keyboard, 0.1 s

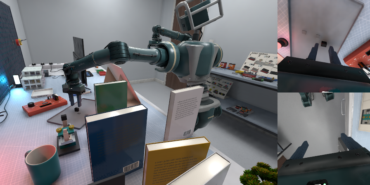R 146 143 1246, 0 100 0, -87 0 -50, 110. L -349 381 716, 0 100 0, -98 0 20, 35. Base. Camera 432, 2 38 93, 100 -5 0

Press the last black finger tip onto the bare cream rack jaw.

L> f6 q1
